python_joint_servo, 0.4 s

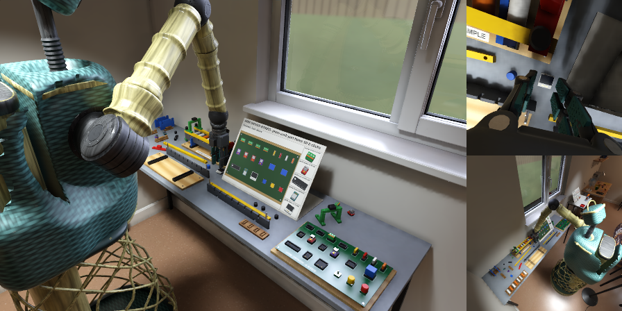R joints 130 -18 17 106 -5 -22 29, 654 46 793, -1 0 -100, 1 -100 0, 38. Torso joints 623. Base. Camera -218 -926 1515, 62 63 -47, 71 -71 -1
arm.servo_j([2.264, -0.313, 0.291, 1.853, -0.093, -0.380, 0.500])
arm.gripper.move(0.038)
torso.move(0.623)
base.move(0.000, 0.000, 0.000)

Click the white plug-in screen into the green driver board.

arm.servo_j([2.256, -0.316, 0.287, 1.852, -0.094, -0.369, 0.500])
